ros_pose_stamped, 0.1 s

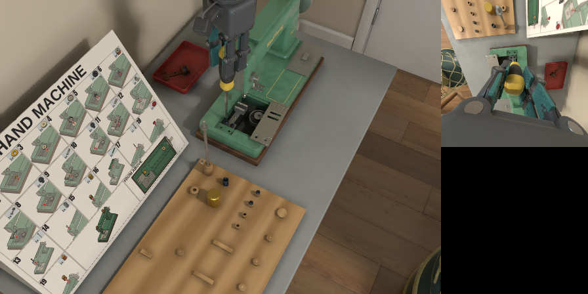R 902 9 233, 1 1 -100, 81 -58 0, 27. Base. Camera 727 605 840, 17 -54 -82, -96 -29 -1
pose: {position: {x: 0.9020, y: 0.0091, z: 0.2325}, orientation: {x: -0.889, y: -0.458, z: -0.004, w: 0.003}}
gripper: {position: 0.0274}
base: {forward: 0.0000, left: 0.0000, turn_left: 0.000}

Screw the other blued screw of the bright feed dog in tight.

pose: {position: {x: 0.9017, y: 0.0098, z: 0.2293}, orientation: {x: -0.969, y: -0.246, z: 0.000, w: 0.002}}
gripper: {position: 0.0000}
